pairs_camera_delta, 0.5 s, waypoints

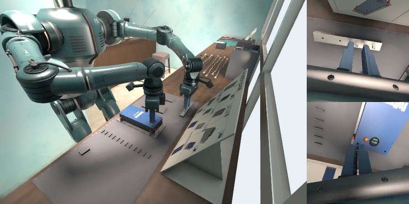R -4 67 586, -2 84 54, 3 -54 84, 5. L 170 15 747, -2 84 55, -57 44 -69, 17. Base. Camera 462, 2 -84 -54

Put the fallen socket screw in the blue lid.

R: position x=+0 y=+9 z=+4 rotation rx=+0.0 ry=+0.0 rz=+0.0 grip=-5 | L: grip=+1 | base forward=+0 left=+0 turn_left=+0.0
